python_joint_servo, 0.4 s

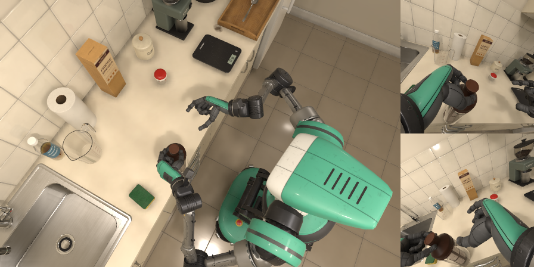R joints 85 43 -42 130 -131 89 -60, 498 -44 282, 43 75 -51, 87 -49 0, 47, tips 15 4 124, 15 89 125, 6 44 74, -10 40 66, -22 39 60. L joints 61 42 -17 126 60 -82 88, 510 95 246, 21 -80 -56, -97 -25 1, 17, tips 17 -25 124, 15 -69 125, 6 -45 63, -10 -43 56, -22 -42 51. Torso joints 204. Camera 315 272 1156, 15 -29 -94, -88 -47 1
right.servo_j([1.483, 0.748, -0.732, 2.277, -2.292, 1.545, -1.048])
right.gripper.move(0.047)
right.move_thumb(0.015, 0.004, 0.124)
right.move_index(0.015, 0.089, 0.125)
right.move_middle(0.006, 0.044, 0.074)
right.move_ring(-0.010, 0.040, 0.066)
right.move_little(-0.022, 0.039, 0.060)
left.servo_j([1.061, 0.729, -0.302, 2.200, 1.054, -1.434, 1.529])
left.gripper.move(0.017)
left.move_thumb(0.017, -0.025, 0.124)
left.move_index(0.015, -0.069, 0.125)
left.move_middle(0.006, -0.045, 0.063)
left.move_ring(-0.010, -0.043, 0.056)
left.move_little(-0.022, -0.042, 0.051)
torso.move(0.204)

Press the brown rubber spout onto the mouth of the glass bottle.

right.servo_j([1.481, 0.748, -0.732, 2.277, -2.292, 1.543, -1.048])
right.move_thumb(0.015, 0.005, 0.124)
right.move_middle(0.006, 0.043, 0.073)
right.move_little(-0.021, 0.039, 0.059)
left.servo_j([1.057, 0.730, -0.301, 2.199, 1.054, -1.431, 1.527])
left.gripper.move(0.019)
left.move_thumb(0.017, -0.023, 0.124)
left.move_index(0.015, -0.071, 0.125)
left.move_little(-0.021, -0.041, 0.052)
